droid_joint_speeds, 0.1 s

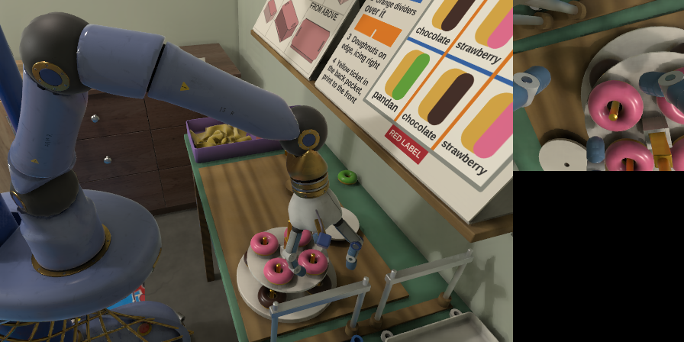R joints 28 29 34 94 -27 52 -142, 589 -47 116, 21 -9 -97, -90 36 -23, 82, tips 0 -52 146, 38 24 147, -44 22 147. Torso joints 416. Base. Camera 515 -483 619, -8 80 -59, 99 10 0

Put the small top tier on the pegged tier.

[0.00, 0.00, 0.00, 0.00, 0.00, 0.00, 0.00, 0.43, 0.000, 0.014, 0.000, 0.002, -0.010, 0.002, 0.018, 0.012, -0.008, 0.000, 0.000, 0.000, 0.00]
